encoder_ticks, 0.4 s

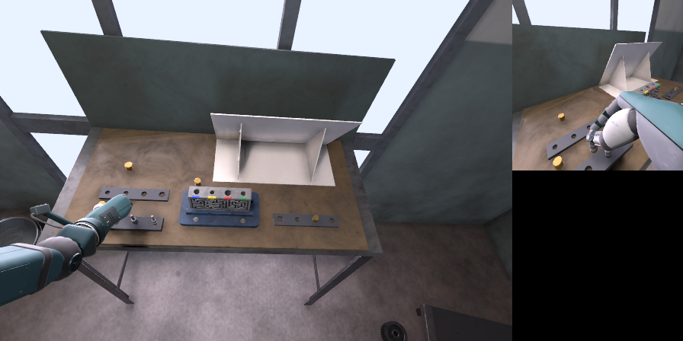R joints 10 15 134 -23 57, 582 -54 986, 54 42 -73, 61 -79 0, 0, tips 15 38 124, 16 55 126, 7 44 65. Torso joints 610. Base. Camera 230 -362 1638, 59 -8 -80, -1 -100 9
2161,2215,3575,1785,2699,0,15,38,124,16,55,126,7,44,65,610,0,0,2048

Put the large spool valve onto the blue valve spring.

2252,2201,3480,1893,2701,0,16,48,121,17,45,122,7,44,63,610,0,0,2048
